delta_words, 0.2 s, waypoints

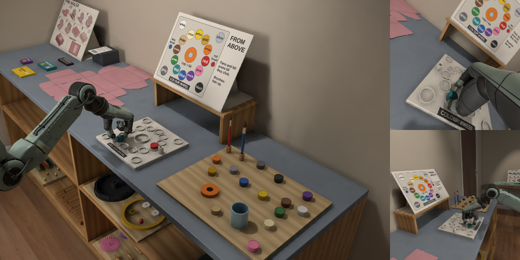R -271 790 1273, 3 100 2, 79 -4 61, 13, tips 21 33 149, 22 77 149, 9 54 76, -13 52 67. Base. Camera 831, 1 51 86, 100 -2 0

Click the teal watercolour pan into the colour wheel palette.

R down 8 cw 1 close 13t501520495i502482494m500500500r500500500 B500500500
